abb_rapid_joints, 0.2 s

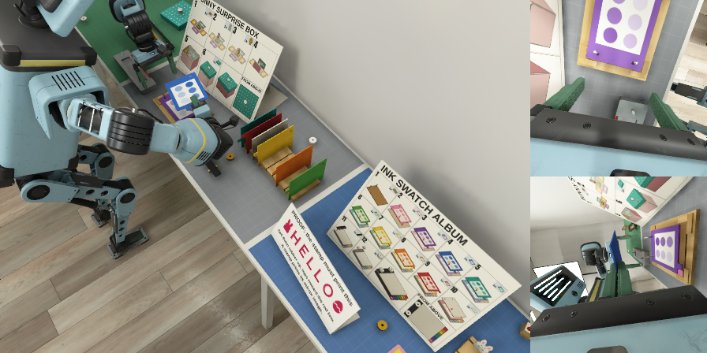R joints 13 119 -26 109 -148 -73 126, 400 -351 151, 22 97 -9, 8 -11 -99, 1. L joints 130 6 -98 104 -83 66 7, 392 -104 64, 0 -26 -97, -100 0 0, 110. Torso joints 380. Base. Camera 7 -1226 1168, 33 42 -84, 79 -61 0
T_ROB_R: MoveAbsJ [13.1,119.4,-26.5,108.8,-147.5,-73.3,125.6], vmax, fine, tool0;
T_ROB_R: g_MoveTo 1.0;
T_ROB_L: MoveAbsJ [129.5,5.6,-97.7,103.6,-83.0,66.4,7.3], vmax, fine, tool0;
T_ROB_L: g_MoveTo 110.0;
Set_torso [380.0];
Set_base [0.0,0.0,0.0];

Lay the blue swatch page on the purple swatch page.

T_ROB_R: MoveAbsJ [1.2,123.4,-16.7,108.4,-148.6,-73.2,127.6], vmax, fine, tool0;
T_ROB_R: g_MoveTo 0.0;
T_ROB_L: MoveAbsJ [129.4,5.7,-97.8,103.6,-83.0,66.3,7.2], vmax, fine, tool0;
